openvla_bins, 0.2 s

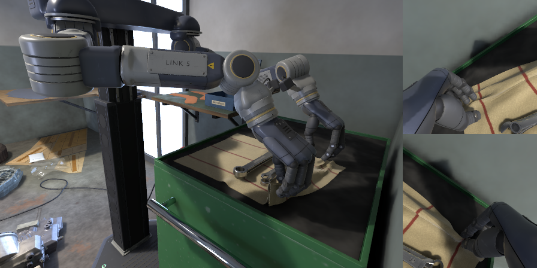R 168 101 431, 3 92 40, 75 24 -62, 0, tips 14 40 125, 23 51 126, 4 50 125, -13 47 121, -28 49 109. L 310 50 580, -7 96 27, -75 -23 62, 19, tips 15 -30 126, 22 -63 127, 4 -64 126, -13 -65 123, -29 -65 111. Base. Camera 1233, 3 -94 -34

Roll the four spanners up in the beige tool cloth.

128 128 128 128 128 128 0 128 128 128 128 128 128 128 128 128 128 128 128 128 128 128 129 130 128 128 128 128 128 128 130 127 127 126 127 128 124 128 129 130 127 129 124 127 128 128 128
